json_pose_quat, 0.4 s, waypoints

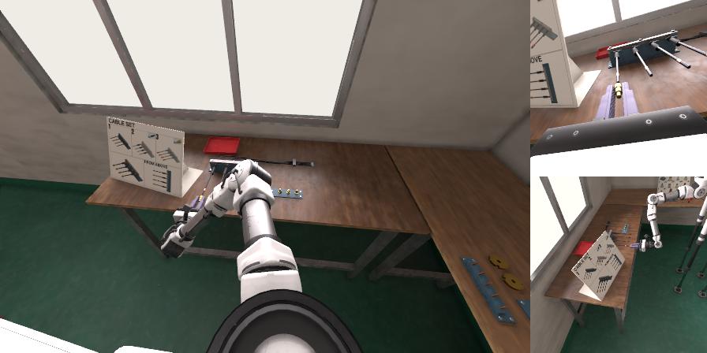R 679 398 821, 98 12 -17, 12 -99 0, 14. Base. Camera 249 18 1472, 68 16 -71, 23 -97 0
{"arm": {"position": [0.679, 0.398, 0.821], "rotation": [0.040, -0.764, -0.045, -0.643], "gripper": 0.014}, "base": [0.000, 0.000, 0.000]}

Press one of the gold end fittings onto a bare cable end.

{"arm": {"position": [0.688, 0.399, 0.820], "gripper": 0.000}}
